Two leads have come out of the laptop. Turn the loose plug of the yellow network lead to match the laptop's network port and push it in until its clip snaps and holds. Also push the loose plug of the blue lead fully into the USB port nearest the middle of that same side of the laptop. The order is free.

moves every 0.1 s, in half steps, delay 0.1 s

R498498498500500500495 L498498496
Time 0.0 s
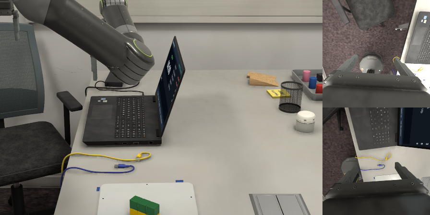C522 R466633636500600500600500502110e482596566 L367615682500600500600500501110e336583619

R498504494500496500500
R500514486500488500489
R502524480500482500500
R502530478500478500492
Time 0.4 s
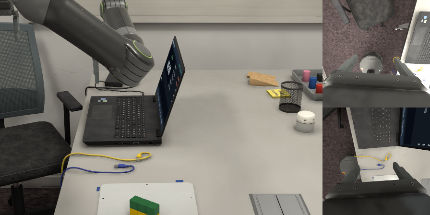C522 R467635634500600500600500508099e482596565 L368615682500600500600500501110e336583619

R502534474500474500500
R504538472502472500492
R504540472502472498500
R504542470500470498491
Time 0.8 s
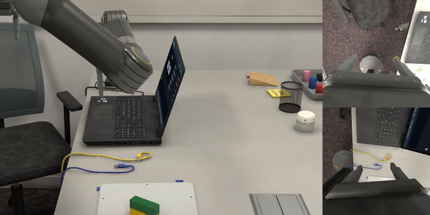C522 R468644629500600500596500527083e481599558 L368615682500600500600500501110e336583619

R504542470500470500500
R504542470500470500492
R504542472500470500500
R502540472500470500494
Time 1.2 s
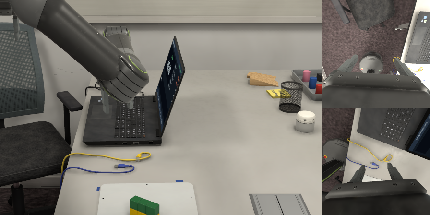C522 R469655622500600500586500552066e478602549 L368615682500600500600500501110e336583619

R502538474500472500500
R502534476502474500495
R502530478502478500500
R502526482500482498500
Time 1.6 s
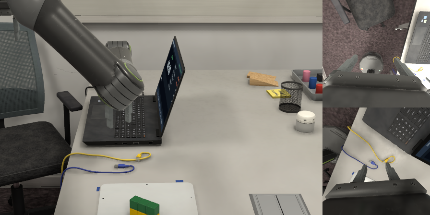C522 R470663617499600500573500568055e476604543 L368615682500600500600500501110e336583619

R500516488500488498500
hold
R498500498
R498498498500500500500
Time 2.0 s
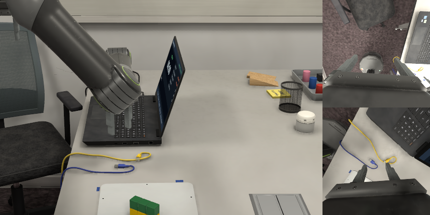C522 R470666616500600500570500572055e474605542 L368615682500600500600500501110e336583619

R500498498500500500503
R500502496500496500500
R500508494500488500496
R500512492500482500500
R502516490500480500490
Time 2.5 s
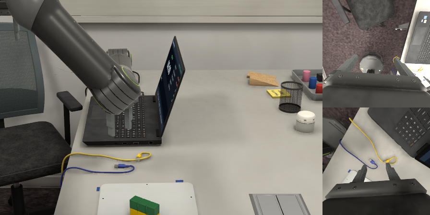C522 R471667615500600500565500576058e474606542 L368615682500600500600500501110e336583619

R502518490500478500500
R502520490500474500487
R502522488502472500500
R502522488502470500496
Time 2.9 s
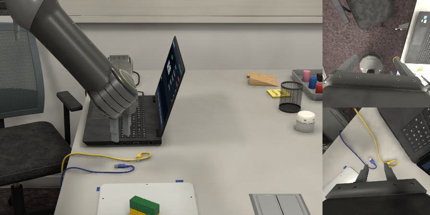C522 R471671613500600500552500585045e473607541 L368615682500600500600500501110e336583619

R504524488500470500500
R504524488500470500497
R502522488500472500500
R502522488500472500500
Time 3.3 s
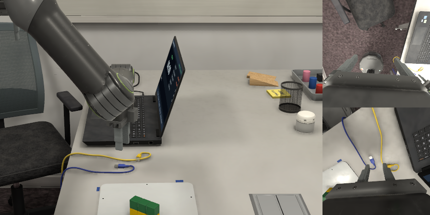C522 R473677611499600500528500596038e470608539 L368615682500600500600500501110e336583619

R502520490500474500500
R502518490500476498496
R502516490500478498500
R500514492500482500500
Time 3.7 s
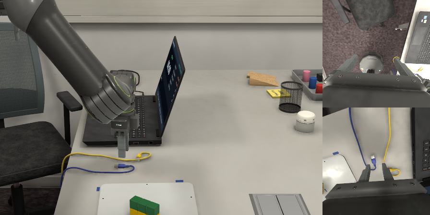C522 R473682609500600499509501600034e468610538 L368615682500600500600500501110e336583619

R500508496502488500500
hold
R498498498500500500500
hold
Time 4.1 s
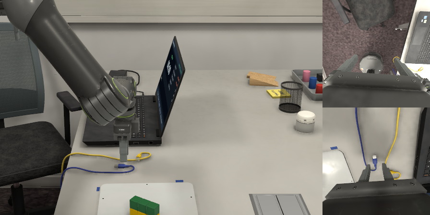C522 R474684608499600500502500600034e468610537 L368615682500600500600500501110e336583619

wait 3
R498496496
hold
R498496498
hold
hold
R498500498500500500503
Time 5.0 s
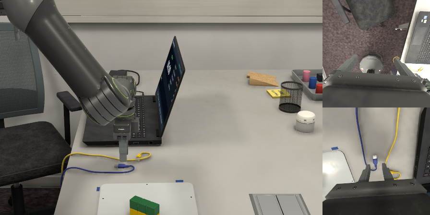C522 R473684608499600500502500600034e468610537 L368615682500600500600500501110e336583619

R496504498
R496508498
R496508496500500500497
R496508496
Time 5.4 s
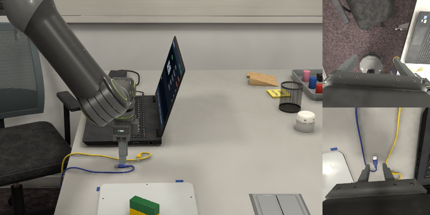C522 R473685608499600500502500600037e467610537 L368615682500600500600500501110e336583619

R496508498500500498494
R496508498
R496508496
R498508496
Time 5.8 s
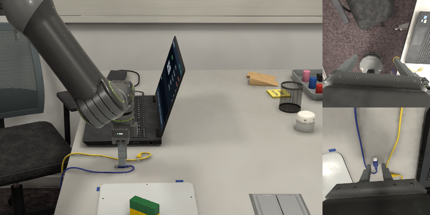C522 R472688608500600500502500600031e465612538 L368615682500600500600500501110e336583619

R498508496
R496506498
R498504498502500500503
R498502498
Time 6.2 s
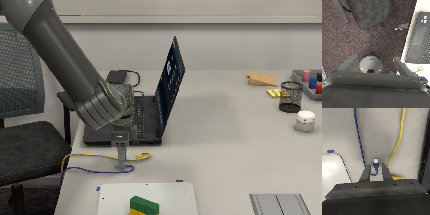C522 R472690608500600500502500600031e464613538 L368615682500600500600500501110e336583619

R500502498
R498502500
R498502500500500500503
R498502498500500500496
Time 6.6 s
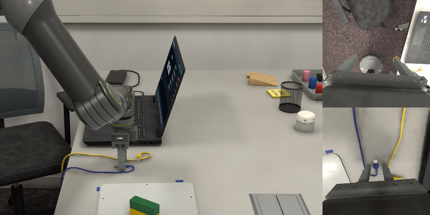C522 R472691608500600500502500600034e464613538 L368615682500600500600500501110e336583619

R498502498
R498502498
R498502498500500500506
hold
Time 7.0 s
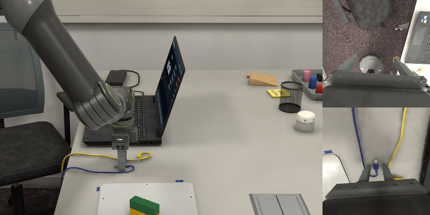C522 R472692608500600500502500600030e463613538 L368615682500600500600500501110e336583619

hold
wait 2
R500498498500500498470
hold
R498498498
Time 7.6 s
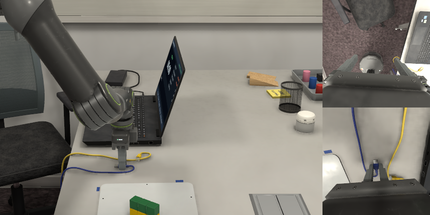C522 R472692608500600500502500600015e463613538 L368615682500600500600500501110e336583619

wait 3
R498494498
R498490498500504500500
R498486500500512500500
R498486502500520500500
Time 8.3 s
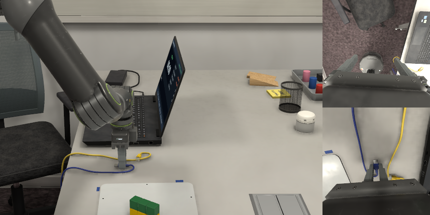C522 R472690608500600500504500600014e464613538 L368615682500600500600500501110e336583619

R500488504500524500500
R500486506500526500500
R500486506500526500500
R498488508500528500500
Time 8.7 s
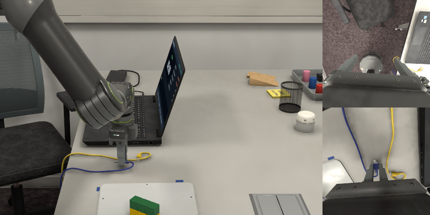C522 R472688609500600500523500597014e465612539 L368615682500600500600500501110e336583619

R498488510500530500500
R498488512500530500500
R498490514500532500500
R498490514500532500500
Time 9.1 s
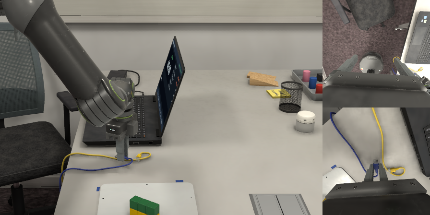C522 R472686611500600500542500591014e466612540 L368615682500600500600500501110e336583619

R498492516500532500500
R498492520500532500500
R498494520500534500500
R498496520500534500500
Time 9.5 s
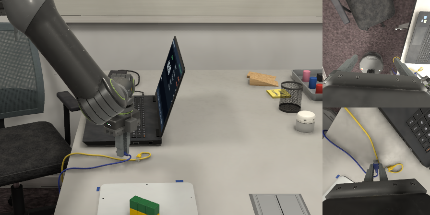C522 R472684615500600499563501577014e466612544 L368615682500600500600500501110e336583619

R498498522502532500500
R500498522502532500500
R500498520500534500500
R498500520500532500500
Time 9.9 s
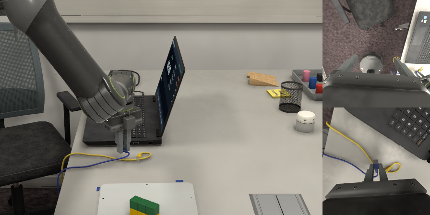C522 R472684621499600500583501556014e465613550 L368615682500600500600500501110e336583619

R496502522500532498500
R496502522500532498500
R498504520500530500500
R498506518500528500500
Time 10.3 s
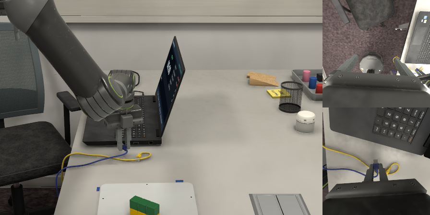C522 R472685626500600500594500534014e463615555 L368615682500600500600500501110e336583619

R498506518500526500500
R498504518502526500500
R498506514500524500500
R498506512500520500500
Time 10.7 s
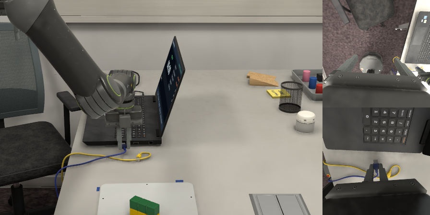C522 R472687630499600500599501516014e462615559 L368615682500600500600500501110e336583619

R498506512500512500500
R498506510
R498502506
hold
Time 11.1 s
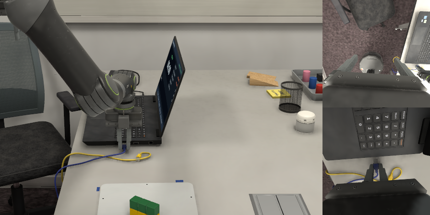C522 R472689633499600500600501506014e460616563 L368615682500600500600500501110e336583619

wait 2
R498498498
R498498500
R500498504500500498500
R500498504
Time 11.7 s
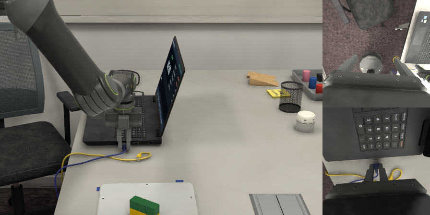C522 R472689634500600500600500506014e460616563 L368615682500600500600500501110e336583619

R498498502
R498496502
R498496502
hold
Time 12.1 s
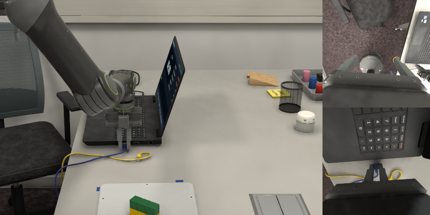C522 R472689634500600500600500506014e460616564 L368615682500600500600500501110e336583619

R498498502
hold
hold
R500498500
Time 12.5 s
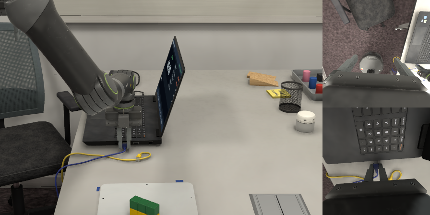C522 R472689635500600500600500506014e460616565 L368615682500600500600500501110e336583619

hold
R498496502
hold
R498498500
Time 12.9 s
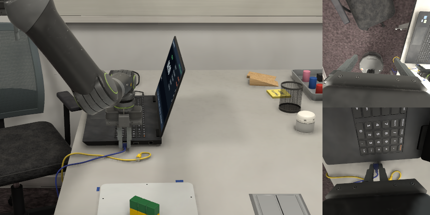C522 R472689636500600500600500506014e459616565 L368615682500600500600500501110e336583619

R498498500
hold
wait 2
R498498500
hold
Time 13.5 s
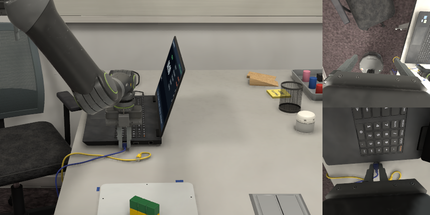C522 R472689636500600500600500506014e459616566 L368615682500600500600500501110e336583619

R498496502
hold
R498498500
R498498500
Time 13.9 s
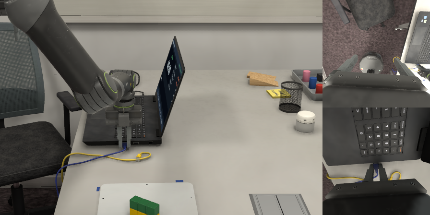C522 R472689636500600500600500506014e459615566 L368615682500600500600500501110e336583619

hold
R498498500
R498498502
hold
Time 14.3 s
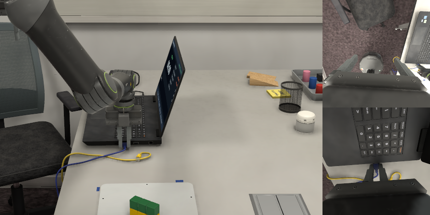C522 R472689637500600500600500506014e459615567 L368615682500600500600500501110e336583619

R498498500
R498498500
hold
R498496500
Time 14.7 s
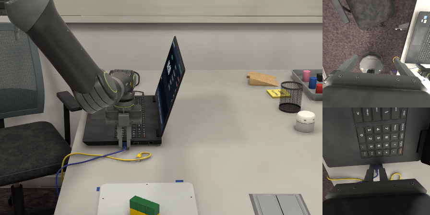C522 R472689638500600500600500506014e459615567 L368615682500600500600500501110e336583619

R498498500
R498498502
hold
hold
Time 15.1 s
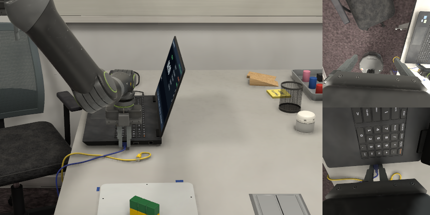C522 R472689638500600500600500506014e459615568 L368615681500600500600500501110e336583619

R498496504
hold
R498496506
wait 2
R498496502
R498496498502500500515
R498496498502500500511
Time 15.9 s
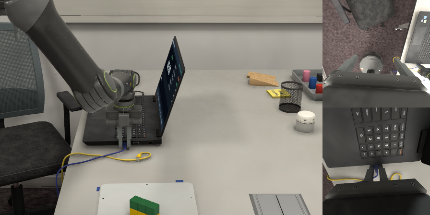C522 R472689638500600499600500506014e459615568 L368615682500600500600500501110e336583619

hold
hold
hold
hold
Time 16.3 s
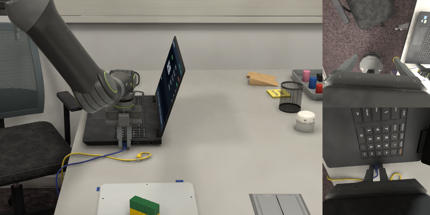C522 R472689638500600500600500506029e459615568 L367615682500600500600500501110e336583619

R500498496
L498498498
hold
R498490498
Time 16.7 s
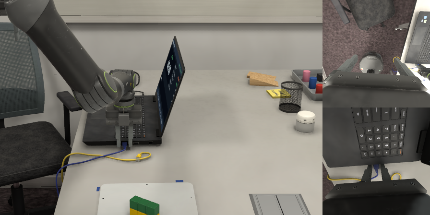C522 R472689638500600500600500506025e459615567 L368615682500600500600500501110e336583619

R498482496
R500476494
R500474494
R498482496
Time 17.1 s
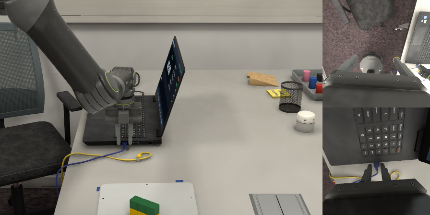C522 R472685637500600500600500506025e461615566 L367615682500600500600500501110e336583619

R498492496
hold
R498498498 L498498496
R498498498500498500500
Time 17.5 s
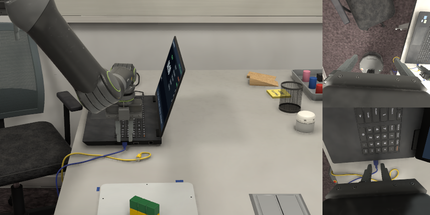C522 R472684637500600500600500506025e461614565 L367615682500600500600500501110e336583619

R498490498502490500500
R498482496504480500500
R498478494502476498500
R500476494502474498500
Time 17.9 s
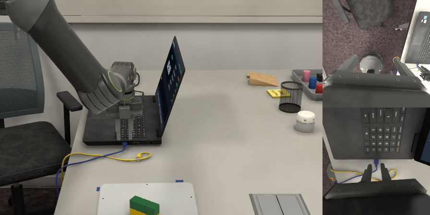C522 R472681636500600501598500518025e463614563 L368615682500600500600500501110e336583619

R500476494502472500500
R498478494502472502500
R498478494502472502500
R500478492502470500500
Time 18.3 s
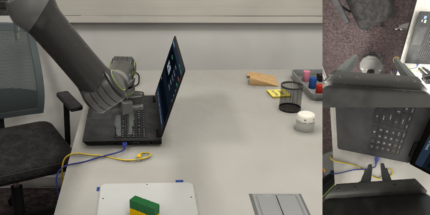C522 R472676635499600503592500539025e465612561 L368615682500600500600500501110e336583619

R498478492504470500500
R498478492504470502500
R498478490502468502500
R500478490502466502500
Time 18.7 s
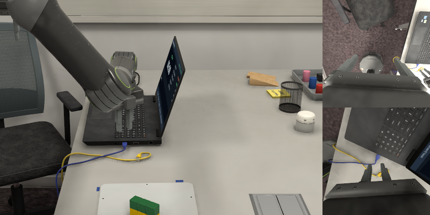C522 R472672634497600505580500560025e469610558 L368615682500600500600500501110e336583619

R500478490502466502500
R500480490502468502500
R498480490502466502500
R500480490502464502500
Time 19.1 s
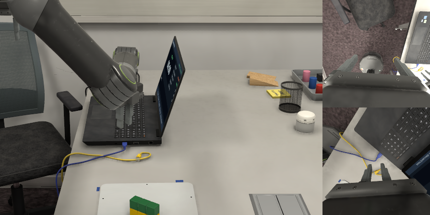C522 R472668632494600505561500579025e472607556 L368615682500600500600500501110e336583619

R502480490502466502500
R500482488502466502500
R500482488500464502500
R500482488500464502500
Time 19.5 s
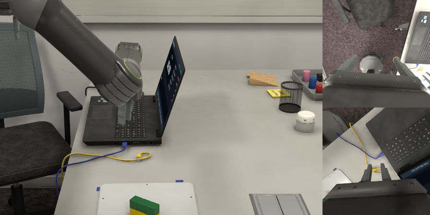C522 R473665630492600504541500591025e475605554 L368615682500600500600500501110e336583619

R502482490502464502500
R502484488502464504500
R502484490500464504500
R502486490500462502500
